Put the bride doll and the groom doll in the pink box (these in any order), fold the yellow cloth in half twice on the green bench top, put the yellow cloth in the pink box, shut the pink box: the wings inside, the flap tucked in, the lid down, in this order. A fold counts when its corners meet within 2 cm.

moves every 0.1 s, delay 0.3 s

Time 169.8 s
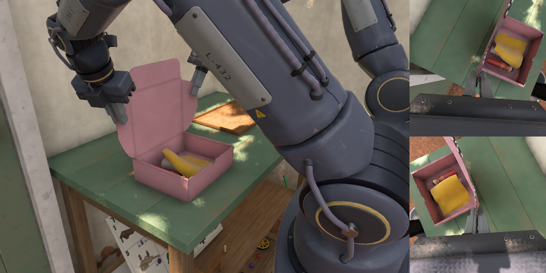C524 R488564458461589475447500585001e575480442 L450565405510589544598500478007e486485319

R504499496500517500500 L505499498500483500500
R503499495500515500497 L506499500500485500500
R502499496500512500500 L505499499500488500500
R501499498500507500500 L504499500500493500500
R501499498500503500508 L502499500
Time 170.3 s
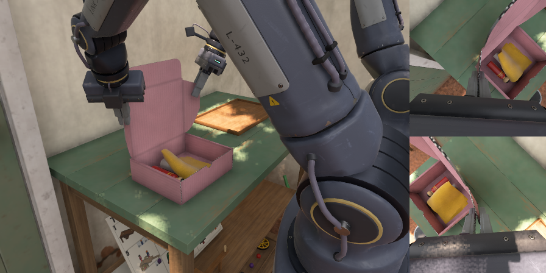C524 R489564456456589488474500597008e579475436 L452565404496589545600500508001e494479319

hold
R501499499 L501499499500500500497
hold
hold
hold
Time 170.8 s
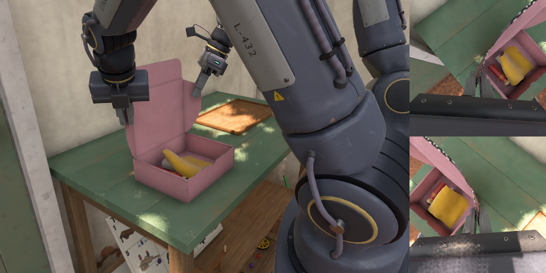C524 R490564455455589492483500599006e580474433 L453565404492589545599500517008e496477319

hold
L500499499500500500506
hold
hold
R502500500500504500500 L501499498500495500500
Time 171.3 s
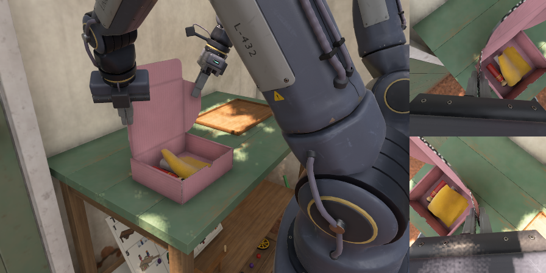C524 R489564455455589491483501598006e579474433 L453565404493589545599500517002e496477319

R501499498500508500500 L503499499500491500500
R502499496500512500500 L504499500500488500500
R501499496500514500500 L504499500500486500500
R501499495500515500500 L505499500500485500500
R501499495501515500500 L505499500500486500500
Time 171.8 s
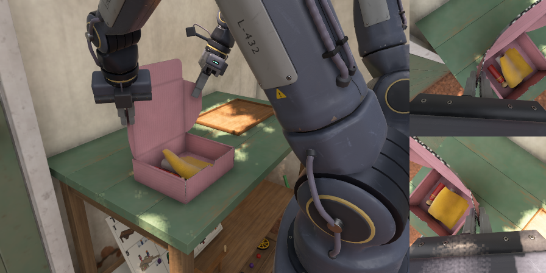C524 R490564455455589495490501599006e580473432 L454565404489589544597500524007e498477320

R501499495501515500500 L505499501500486501500
R501499494500515500500 L505499501500485501500
R501500494500515500500 L506499502500485500500
R500500495500514500504e491497479 L505500502500485500504
R499499495500513500500 L505500502500486500500
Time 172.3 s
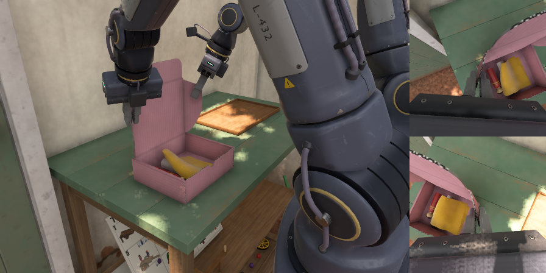C524 R490564453455589507516500599006e579471425 L456565404478589540588500548007e504473323

R500499495500512500508 L505499502500488500508
R500499494500510500500 L505499502500490500500
R499499494500508500504 L506499503500492500503
R498500493500506500500 L506500504500494500500
R498500492500504500500 L506500505
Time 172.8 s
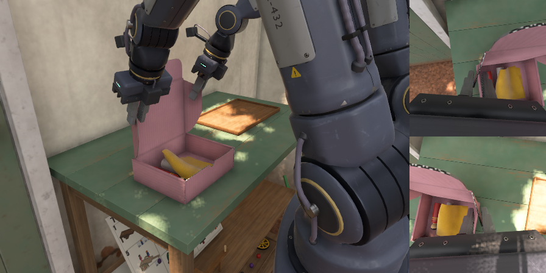C524 R490564450458589517539501592014e575469415 L458565406470589533574500567015e510471328

R497500492 L507499506500499500500
R497500492 L507499506
R497499492 L507499507
R497499491500500500504 L507499507500500500505
R496499492 L506499506
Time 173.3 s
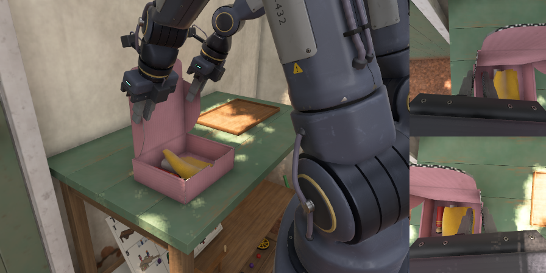C524 R488564447460589520546501589018e573469410 L461565408467589531569500573018e513471332

R497499494 L505499504
R499499495 L503499503
R500499497500499501504 L503499502501500500497
R500499498500499501497
hold
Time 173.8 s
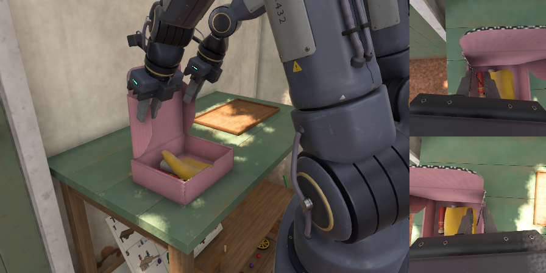C524 R486564444460589521546500589023e571469407 L463565411467589530568500573023e514471334

hold
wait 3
R501499500500500500506 L500499499500500500505
R502500501500500500513 L500499498500500500512
R502500502 L499499497
R503499503500500500518 L498500497500501500521
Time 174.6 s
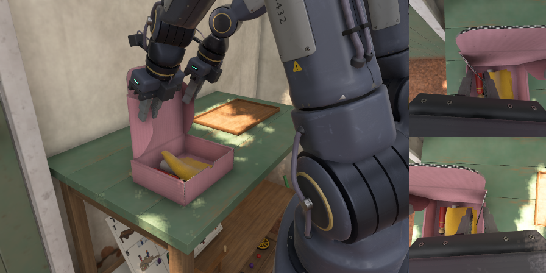C524 R486564443459589520546501589020e572469407 L463565411467589531568500573021e514471334

R503499504 L497500496
R503499504500500500504 L498500496500500500503
R503500503 L499499496
R503499502 L499499497
hold
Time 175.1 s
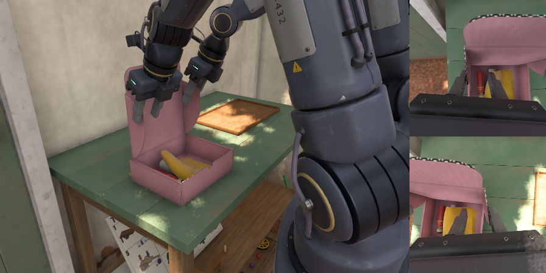C524 R487564445459589521546500589041e572469408 L462565410467589531569500573042e513471334

hold
hold
R504499498500498501500 L501499498500502501500
R507499496500496501500 L502499495501504501500
R511499495501493502500 L505499492502508501500
R513498494501490502500 L508498491502511502500
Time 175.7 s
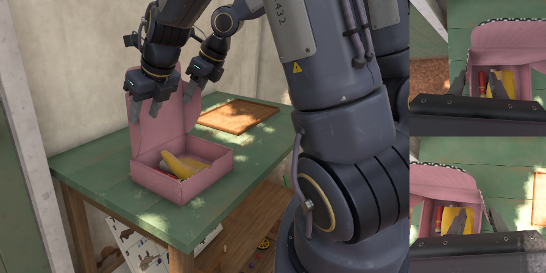C524 R488564446459589520546500589045e572469409 L461565409467589531569500573045e513471333

R512498493501487503500 L509498492502514502500
R510498493501485503500 L508498495503516502500
R506499493501483504500 L506499497503518502500
R504500494501482504500 L506499499504519502500
R502500494501482505500 L505499500505520502500
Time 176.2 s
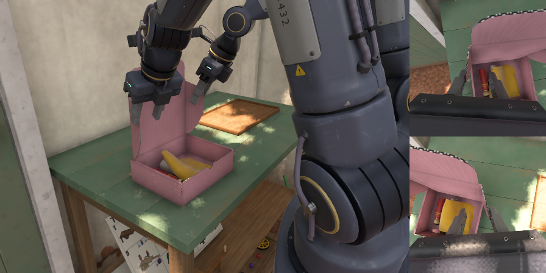C524 R492564443454587515533501595045e580468414 L464565406470588538579500561045e512470326

R502500494500482505500 L505500500505520502500
R501500494500481505500 L504500500505520502500
R501500495499481505500 L504500501505520501500
R501500495499482505500 L503500501505520501500
R500500496499482505500 L502500501505520501500
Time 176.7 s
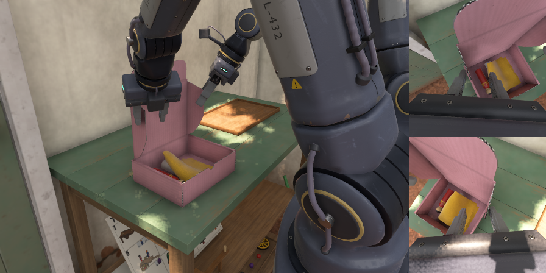C524 R494564440445583501502500600045e588469425 L466565405483583552595500532045e505472316

R500499496499481504500 L502500501504520500500
R499499497499481504500 L501500501504520500500
R500499498498482504500 L501500500504520500500
R501500499498482504500 L501500499504520499500
R503500499498482503500 L501500497503518499500
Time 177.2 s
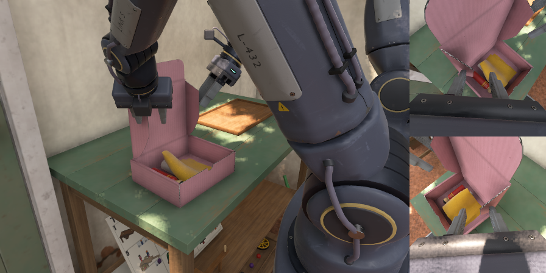C524 R494564438441579481470500595045e591473437 L467565406502579562600500497045e495479308

R505501499499483502500 L501501494502517499500
R507502498499484501500 L503501492501516500500
R508502498500485501500 L504502492501515500500
L504501495500509500500
R503500499500497500500
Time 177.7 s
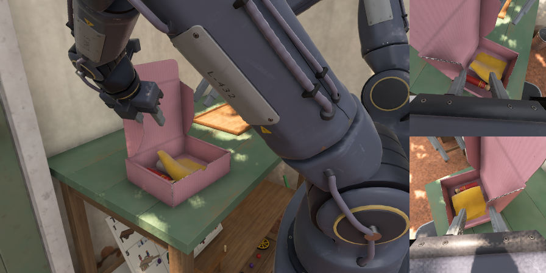C524 R494564438446575461442501581045e590478445 L467565405523575562594500465045e485487305

hold
L501499500500500500500
R500500500500500500504 L501499500500500500505
R501500502500499500500 L499500499500502499500
R503499505499498500500 L495500496501504498500
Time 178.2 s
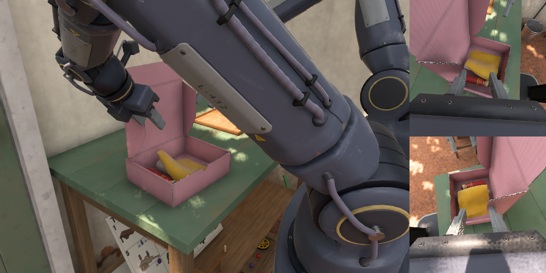C524 R496565438452574454431500572045e589479447 L468566403532575559588500453045e483490305

R505499509497496500500 L490500493501507497500
R506499513496494501500 L486499491501509497505
R508500516496492501500e494509510 L485499490501511496500
R509499517496491501505 L485499489502512495500
R510499516495491500500 L485499489502512495500
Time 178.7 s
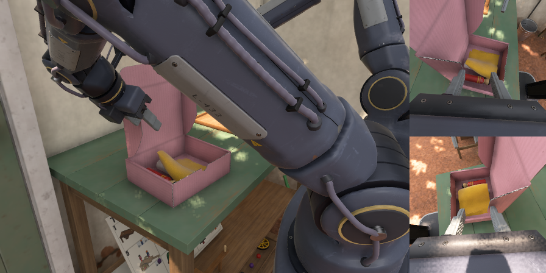C524 R498565440454573450428502570049e589481449 L465566401538573557584498446052e480492305

R510499516495491500500 L485500489501512496504
R506500515495492500500 L486499493501511496500
R501499513495492501504 L485499497501510496500
R494499511496493501500 L484499502501509497500
R488499508497494500500 L483499506501507497503
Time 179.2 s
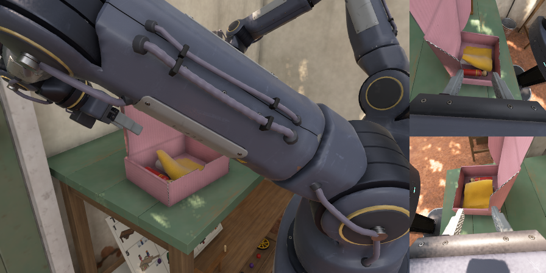C524 R502565449462568437418507557054e586486455 L457566396555568549571493430056e472502307

R484500507497495500500 L483499509501507497500
R483499506497495500500 L483500509501506498500
R485499506498496501500 L485500508500506498500
R489499504499497501505 L489500505500504498500
R494499502 L494500503500502499500
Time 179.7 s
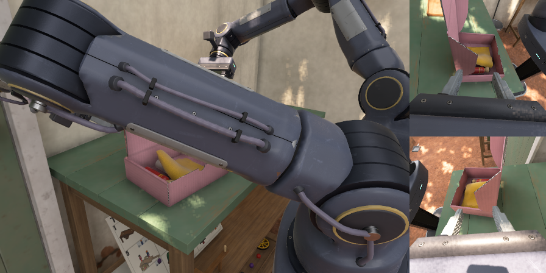C524 R496565455469563429412510547058e579494461 L447565399565564541560491420059e465514318

L498499501500501500504
L501499500
R501500500499500500505
R501500500499500500497
R501500500500500500500
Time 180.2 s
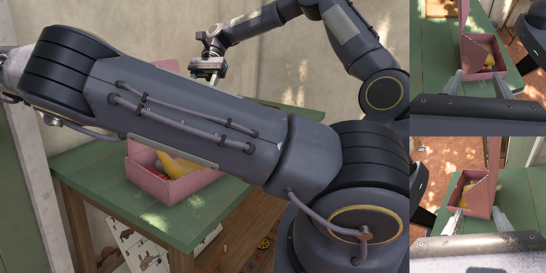C524 R492565456471562427411510544063e573499463 L443566401569562538555489417059e462521328

R501499499 L501499499501500500497
hold
R501499499
hold
hold
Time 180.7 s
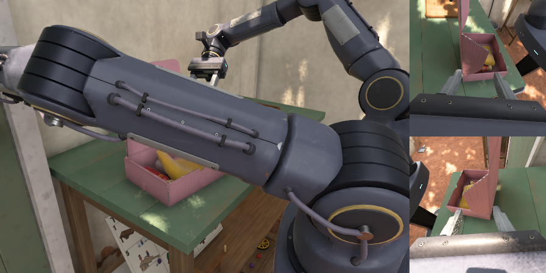C524 R492565457471562427411510544060e573500463 L443566401569562538555490417063e462521328

hold
R498499499500501500496 L504499504500501500494
R496498498500502500492 L506499508500501500489
R494498498500502500500 L507499513500502500500
R493499497500502500500 L507499514500502500500
